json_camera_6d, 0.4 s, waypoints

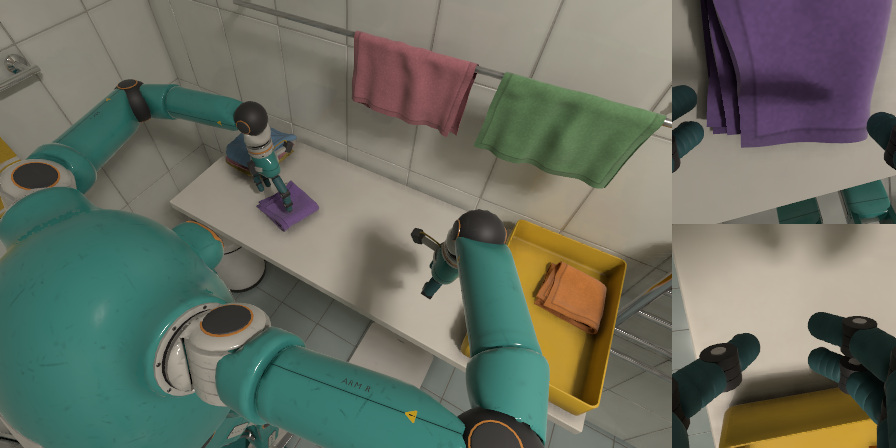R 198 106 769, -4 39 92, 55 -76 34, 28, tips 0 -23 146, 12 22 147, -12 22 147. L -158 -75 999, 11 65 75, 64 54 -55, 98, tips 0 58 145, 12 -58 146, -12 -56 146. Base. Camera 1667, -2 -61 -79
{"right": {"position": [0.198, 0.106, 0.769], "rotation": [-0.833, -0.520, 0.187, 0.552, -0.760, 0.345], "gripper": 0.028, "thumb": [0.000, -0.023, 0.146], "index": [0.012, 0.022, 0.147], "middle": [-0.012, 0.022, 0.147]}, "left": {"position": [-0.158, -0.075, 0.999], "rotation": [0.763, -0.540, 0.357, 0.638, 0.537, -0.552], "gripper": 0.098, "thumb": [0.000, 0.058, 0.145], "index": [0.012, -0.058, 0.146], "middle": [-0.012, -0.056, 0.146]}, "base": [0.000, 0.000, 0.000]}

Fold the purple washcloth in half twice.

{"right": {"position": [0.199, 0.106, 0.769], "rotation": [-0.830, -0.526, 0.183, 0.556, -0.755, 0.348], "gripper": 0.028, "thumb": [0.000, -0.023, 0.146], "index": [0.012, 0.022, 0.147], "middle": [-0.012, 0.022, 0.146]}, "left": {"position": [-0.163, -0.083, 1.015], "rotation": [0.778, -0.516, 0.359, 0.622, 0.548, -0.559], "gripper": 0.070, "thumb": [0.000, 0.048, 0.145], "index": [0.012, -0.038, 0.146], "middle": [-0.012, -0.038, 0.147]}, "base": [0.000, 0.000, 0.000]}
